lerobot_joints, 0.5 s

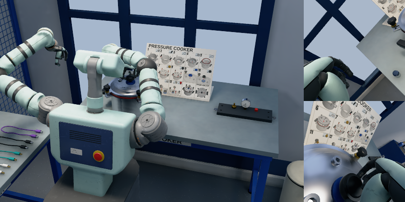R joints 132 13 -99 54 140 -126 160, 574 45 1043, -1 0 -100, 57 -82 0, 28, tips 11 12 91, 13 67 91, 6 37 55. L joints 102 106 -59 109 127 -96 61, 474 382 1140, -1 0 -100, -100 0 1, 37, tips 13 -5 95, 13 -73 96, 6 -36 62. Torso joints 178. Base. Camera -988 -570 1924, 81 26 -52, 30 -96 -1
{"right_j1.pos": 131.5, "right_j2.pos": 13.5, "right_j3.pos": -99.3, "right_j4.pos": 54.2, "right_j5.pos": 140.4, "right_j6.pos": -125.9, "right_j7.pos": 160.1, "right_grip.pos": 34, "right_thumb_x.pos": 11.4, "right_thumb_y.pos": 11.9, "right_thumb_z.pos": 90.9, "right_index_x.pos": 13.1, "right_index_y.pos": 67.5, "right_index_z.pos": 91.3, "right_middle_x.pos": 5.7, "right_middle_y.pos": 36.9, "right_middle_z.pos": 55.1, "left_j1.pos": 101.8, "left_j2.pos": 106.3, "left_j3.pos": -58.6, "left_j4.pos": 109.4, "left_j5.pos": 126.9, "left_j6.pos": -96.2, "left_j7.pos": 61.1, "left_grip.pos": 46, "left_thumb_x.pos": 12.9, "left_thumb_y.pos": -4.8, "left_thumb_z.pos": 95.3, "left_index_x.pos": 13.0, "left_index_y.pos": -73.1, "left_index_z.pos": 96.1, "left_middle_x.pos": 5.6, "left_middle_y.pos": -36.5, "left_middle_z.pos": 62.3, "t1.pos": 178.1, "forward.pos": 0.0, "left.pos": 0.0, "turn_left.pos": 0.0}

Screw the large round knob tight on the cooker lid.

{"right_j1.pos": 118.8, "right_j2.pos": 32.1, "right_j3.pos": -79.2, "right_j4.pos": 82.9, "right_j5.pos": 104.6, "right_j6.pos": -101.5, "right_j7.pos": 112.8, "right_grip.pos": 40, "right_thumb_x.pos": 12.0, "right_thumb_y.pos": 9.4, "right_thumb_z.pos": 91.4, "right_index_x.pos": 13.1, "right_index_y.pos": 68.8, "right_index_z.pos": 91.3, "right_middle_x.pos": 5.7, "right_middle_y.pos": 37.0, "right_middle_z.pos": 56.9, "left_j1.pos": 101.7, "left_j2.pos": 106.4, "left_j3.pos": -58.6, "left_j4.pos": 109.3, "left_j5.pos": 126.9, "left_j6.pos": -96.0, "left_j7.pos": 60.8, "left_grip.pos": 46, "left_thumb_x.pos": 13.1, "left_thumb_y.pos": -4.2, "left_thumb_z.pos": 95.7, "left_index_x.pos": 13.0, "left_index_y.pos": -73.1, "left_index_z.pos": 96.0, "left_middle_x.pos": 5.7, "left_middle_y.pos": -36.5, "left_middle_z.pos": 61.7, "t1.pos": 178.1, "forward.pos": 0.1, "left.pos": 0.0, "turn_left.pos": 0.0}
